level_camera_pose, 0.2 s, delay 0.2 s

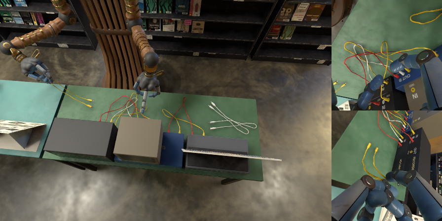R -761 1050 693, 68 58 -44, -38 -24 -89, 0, tips 0 17 152, 11 0 177, 0 -24 111, -10 1 176. L -155 1105 609, -20 95 -24, 98 17 -14, 26, tips 0 22 163, 146 0 157, 0 -23 163, -144 0 159. Base. Camera 2061, -2 91 41, 100 3 0
R310762423568558456462476411000t500500500i500500500m500500500r500500500 L461776402480595476598517486026t500500500i500500500m500500500r500500500 B500500500

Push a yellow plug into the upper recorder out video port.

R300774426569557456462478410000t500502500i489500494m500499502r514500491 Li501500500r497500498
